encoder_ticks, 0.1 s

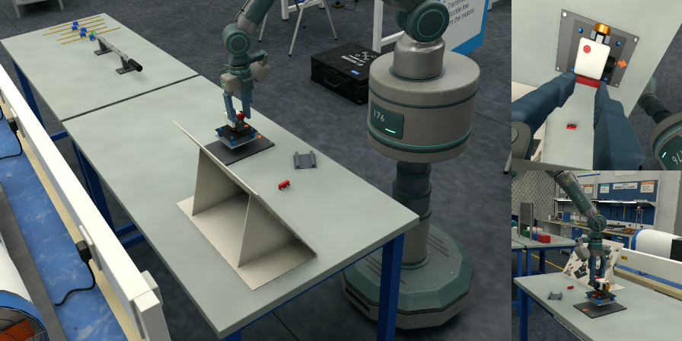R joints 23 41 99 -1 40 -113, 551 -228 137, -1 0 -100, -100 0 1, 35. Torso joints 262. Base. Camera 1262 1043 915, -41 -72 -56, -83 55 -9
2315,2513,3176,2040,2505,765,35,262,0,0,2048

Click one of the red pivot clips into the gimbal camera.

2315,2520,3176,2040,2499,766,26,262,0,0,2048
